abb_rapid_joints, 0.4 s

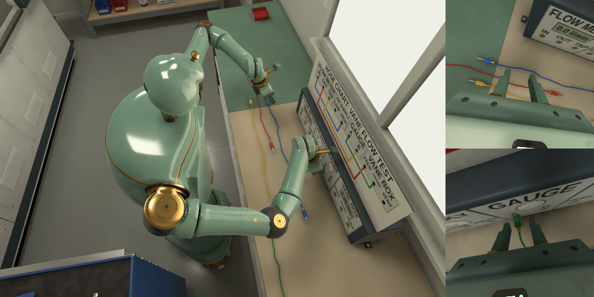R joints 76 3 -80 76 68 -93 90, 591 49 890, 49 8 -87, 17 -99 0, 38. L joints 116 86 -115 137 87 -89 98, 413 368 965, 41 11 -90, 27 -96 1, 38. Torso joints 304. Base. Camera 284 -442 1813, -8 53 -84, 100 4 -8
T_ROB_R: MoveAbsJ [76.5,3.2,-79.9,75.7,68.3,-93.3,90.4], vmax, fine, tool0;
T_ROB_R: g_MoveTo 38.2;
T_ROB_L: MoveAbsJ [116.2,85.6,-115.2,137.1,87.4,-88.6,97.7], vmax, fine, tool0;
T_ROB_L: g_MoveTo 38.1;
Set_torso [304.0];
Set_base [0.0,0.0,0.0];

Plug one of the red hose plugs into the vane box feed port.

T_ROB_R: MoveAbsJ [77.9,16.1,-77.8,96.6,78.3,-108.3,106.5], vmax, fine, tool0;
T_ROB_L: MoveAbsJ [113.1,85.0,-114.8,137.9,83.6,-77.5,78.6], vmax, fine, tool0;
